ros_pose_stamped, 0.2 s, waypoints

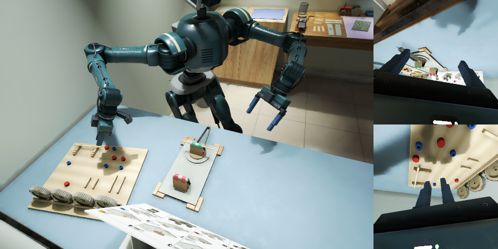R 128 -650 112, -15 -49 -86, 96 -29 0, 22. L 485 -107 128, -10 -56 -82, 98 -18 0, 110. Base. Camera 825 -676 712, -61 40 -69, 61 79 -9
right_pose: {position: {x: 0.1277, y: -0.6496, z: 0.1123}, orientation: {x: 0.773, y: 0.575, z: -0.215, w: 0.158}}
right_gripper: {position: 0.0221}
left_pose: {position: {x: 0.4849, y: -0.1072, z: 0.1276}, orientation: {x: 0.735, y: 0.610, z: -0.227, w: 0.190}}
left_gripper: {position: 0.1100}
base: {forward: 0.0000, left: 0.0000, turn_left: 0.000}

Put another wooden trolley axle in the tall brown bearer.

right_pose: {position: {x: 0.1146, y: -0.6524, z: 0.1073}, orientation: {x: 0.813, y: 0.516, z: -0.231, w: 0.141}}
left_pose: {position: {x: 0.4849, y: -0.1072, z: 0.1269}, orientation: {x: 0.731, y: 0.615, z: -0.224, w: 0.193}}
base: {forward: 0.0000, left: -0.0003, turn_left: 0.000}
